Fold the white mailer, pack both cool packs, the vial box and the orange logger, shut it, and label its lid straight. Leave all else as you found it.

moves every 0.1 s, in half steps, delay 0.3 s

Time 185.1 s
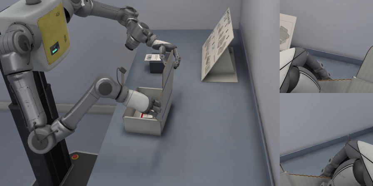C533 R501694519551571549569500428000t517540635i525555635m507558637r488556632e387712502 L523694597518570431403500475015t516467634i525438636m506435636r489429631e468673710

R493496552500534500500t501513496m500492496e535512565 L467496457500466500500t500499500i500502499m500501500e518542394
R501496560502530500500t501513496e541500541 L467498447500468500500t500496498i499507497m500502499e516540386
R503498544502520500500t500510496i499495498r501498499e534494519 L477498459502480500500t501492497i498509497m500503499r500502499
Rt500510496i499493497 Lt501489496m500503499
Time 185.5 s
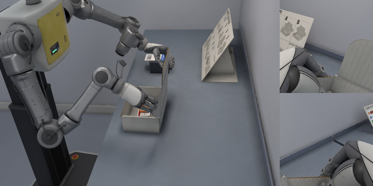C533 R498694525562571533548499412000t517540635i525556635m506558637r488557632e390718517 L518693593535570438413500451009t516462635i525442637m506433636r489428632e471683695

Rt500510496i499492497m500496497 L496498494t501488496i499505498
Rt500511496m500497498 Lt501488496i499506497
Rt500511497r500501500 Lt501489497
R498500504500496500500t500511496 L494498498500496498500t501489497
